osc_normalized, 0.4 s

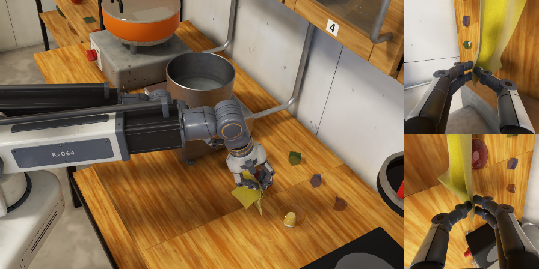R 287 -732 129, 21 -34 -92, 48 -78 40, 0, tips 0 -6 146, 12 9 147, -12 10 147. L 446 -636 124, 41 -72 -55, -30 47 -83, 0, tips 0 12 145, 12 -4 147, -12 -2 146. Camera -507 -753 967, 73 16 -66, 26 -96 6

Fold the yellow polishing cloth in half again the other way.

[0.000, 0.000, -0.002, -0.003, -0.006, -0.006, 1.00, 0.000, 0.000, 0.000, 0.000, 0.000, 0.000, 0.000, 0.000, 0.000, 0.002, -0.001, -0.003, 0.008, -0.009, -0.005, 1.00, 0.000, 0.000, 0.000, 0.000, 0.000, 0.000, 0.000, 0.000, 0.000]
